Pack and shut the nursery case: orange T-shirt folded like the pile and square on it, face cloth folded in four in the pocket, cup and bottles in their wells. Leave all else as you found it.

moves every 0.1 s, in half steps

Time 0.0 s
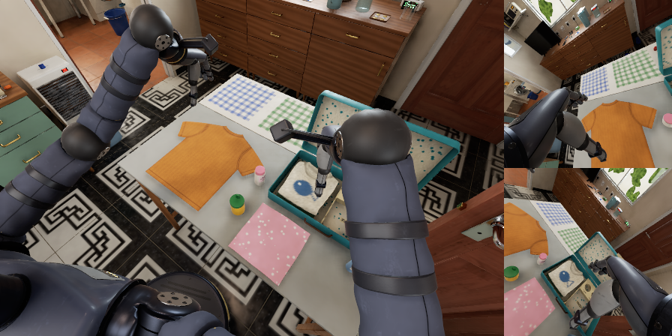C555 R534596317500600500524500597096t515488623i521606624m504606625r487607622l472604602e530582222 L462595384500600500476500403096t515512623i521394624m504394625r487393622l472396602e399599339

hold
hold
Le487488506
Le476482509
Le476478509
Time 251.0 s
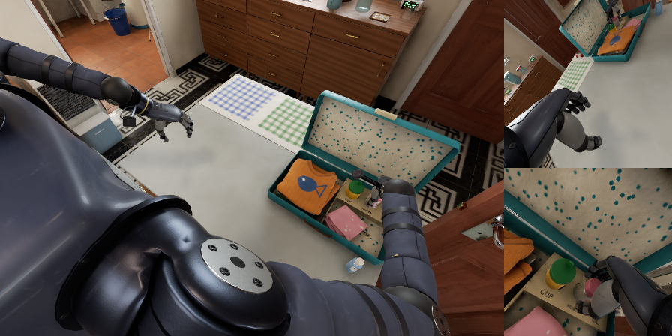C555 R601673340500600500560500580048t515515625i521579625m504579625r488579622l472581610e556602251 L433640381500600500406500467061t515491625i521415625m504414626r488415622l473412609e337558371

R498472499
R498464499
R498456499
R498454499
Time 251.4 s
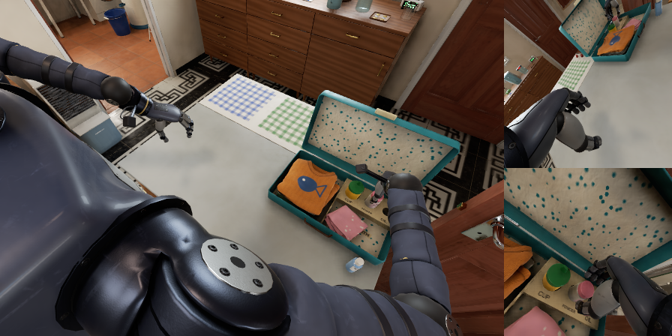C555 R601665340501600500560500580049t515515625i521579625m504579625r488579622l472581610e557600248 L433640381500600500406500467061t515491625i521415625m504414626r488415622l473412609e337558371

R497470501
hold
hold
hold
hold
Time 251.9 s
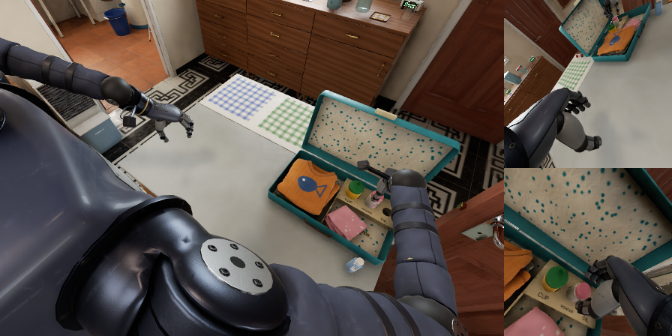C555 R600662340500600500560500580049t515515625i521579625m504579625r488579622l472581610e558598247 L433640381500600500406500467061t515491625i521415625m504414626r488415622l473412609e337558371

R487492474500494500500m500499500
R474484446500488500500t500501500m500500501
R467484433500486500500i500499500m500499500r500499500
R466488432499486502500l500499500
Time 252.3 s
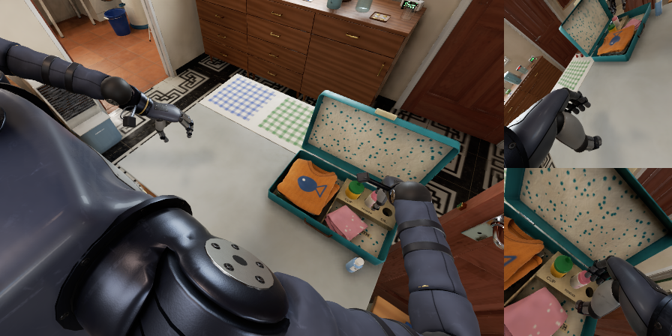C555 R595659329501600500553500585048t516515625i521578625m504579625r488579622l472581610e559595236 L433640381500600500406500467061t515491625i521415625m504414626r488415622l473412609e337558371

R466496432499484502500
R465502429499482502500t500501500
R463502423499482502500
R464500419502482501500
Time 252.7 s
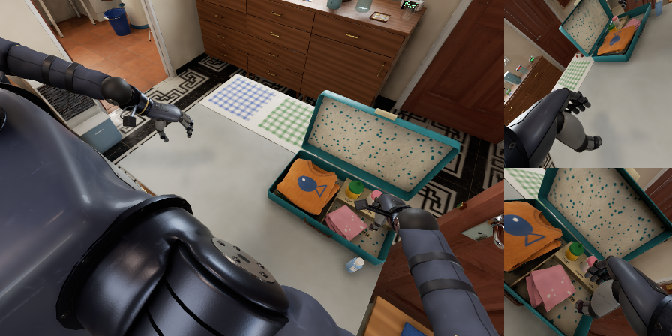C555 R587659314500600499542500591047t516516625i521578625m504578625r488579622l472580610e560585221 L433640381500600500406500467061t515491625i521415625m504414626r488415622l473412609e337558371

R466500418502482501500m500499500
R468502424499482502500m500500501r500499500
R468502435499484502500i500499500m500499500
R468500447499484502500
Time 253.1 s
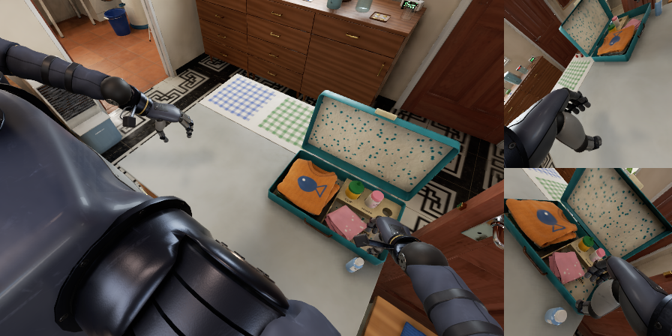C555 R580659298500600500530500596046t516516625i521578625m504578625r488578622l472580610e559570210 L433640381500600501406500467061t515491625i521415625m504414626r488415622l473412609e337558371

R472502456499488502500t499500500
R475508463499492502500
R476512465500494500500
R479514469500494500500
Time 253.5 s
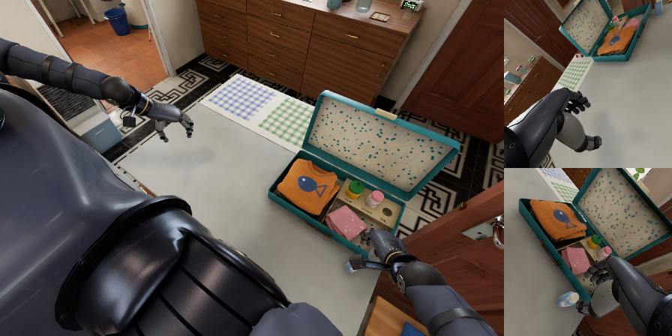C555 R575661290500600500523500597046t515516625i521577625m504577625r488578622l472580610e559562207 L433640381500600500406500467061t515491625i521415625m504414626r488415622l473412609e337558371

R482514476499494502500
R486512480500494500500
R491508488500496500500
hold
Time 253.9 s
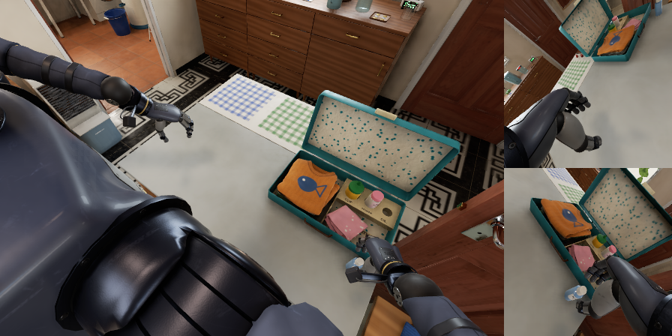C555 R573663287500600500520500598046t515516625i521577625m504577625r488578622l472580610e559560207 L433640381500600501406500467061t515491625i521415625m504414626r488415622l473412609e337558371

hold
hold
R500522500l500499500
R499542502t500501500i500499500r500499500
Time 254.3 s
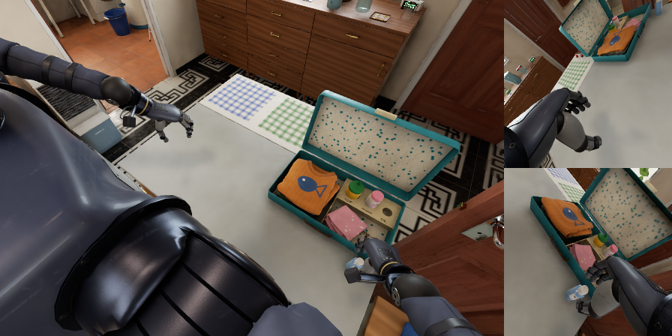C555 R572666287500600500520500598046t515516625i521577625m504577625r488578622l472580610e559562207 L433640381500600501406500467061t515491625i521415625m504414626r488415622l473412609e337558371

R500546500m500499500
R503540499m501500500l501499500
R502532497t500501500m500499500
R499524497r500499500l500499500
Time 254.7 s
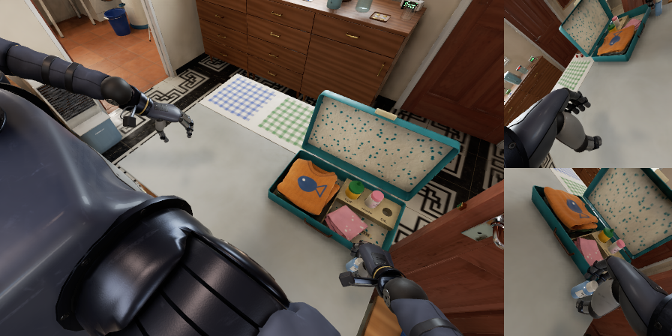C555 R573675286500600500520500598044t515517625i521576625m504577625r488577622l473579610e558570208 L433640381500600501406500467061t515491625i521415625m504414626r488415622l473412609e337558371

R500516500t500505499i500497500m500499500
R501512498t500501500i500499500
R501506498
hold
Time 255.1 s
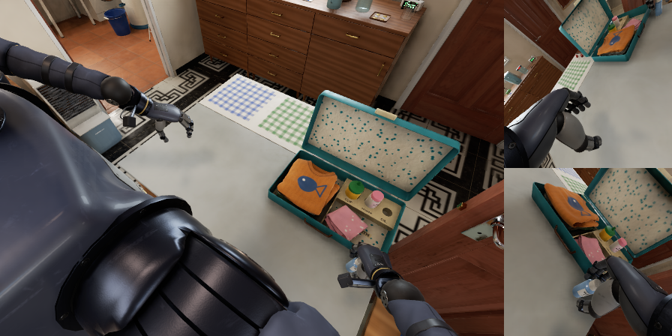C555 R573677286500600500520500598042t515519624i521575625m504576625r488576622l472578610e558572208 L433640381500600501406500467061t515491625i521415625m504414626r488415622l473412609e337558371

Rt500499500
Rt500501500r500499500l500499500
Ri500499500m500499500
Rt500503500i500497500m500497500r500497500l500497500
Rt501507499i500496500m500498500
Rt500502500i500498500m500498500
Rt500507499i500496500m500498500
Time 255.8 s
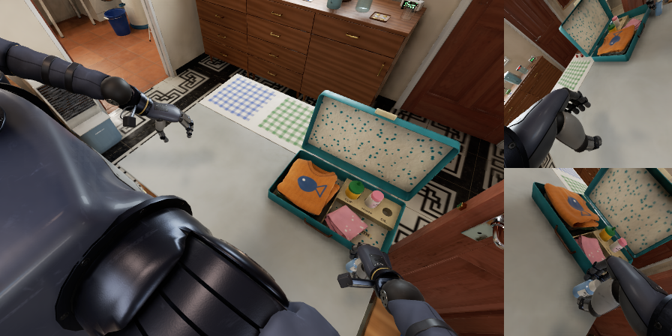C555 R573677286500600500520500598034t515523624i521572625m504574625r488573622l472575610e558572208 L433640381500600501406500467061t515491625i521415625m504414626r488415622l473412609e337558371

Rt499500500i500499500m500497500r500498500l500498500
Rt500503500i500497500m500499500
Rt501509498i500494499m500497499r500496500l500496500
Rt502518496i500490498m500495499
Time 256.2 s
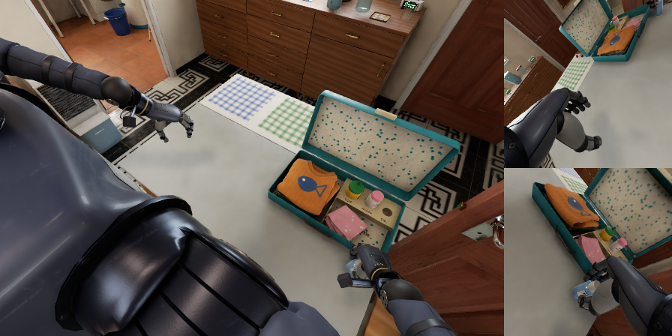C555 R573677286500600500520500598027t515527624i521568625m504571625r488571622l472573610e558572208 L433640381500600501406500467061t515491625i521415625m504414626r488415622l473412609e337558371

Rt500499500i500499500m499500500
Rt499500500i500499500m500498500r500495500l500495500
Rt500504499i499496499m500496499
Rt501513496i499493498m500495499
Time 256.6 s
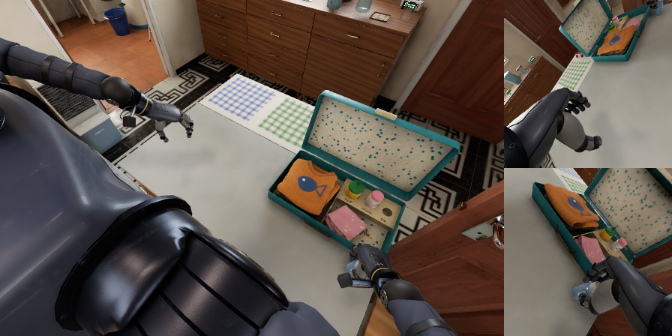C555 R573677286500600500520500598022t516530623i521565625m504570625r488565622l472568610e558572208 L433640381500600501406500467061t515491625i521415625m504414626r488415622l473412609e337558371

R501498498t501518494i500491497m500495498
Rt502525491i500488496m501492498
R501498498t502523491i500487496m501491497
Rt502523490i499485495m501487496r500498500l501498500
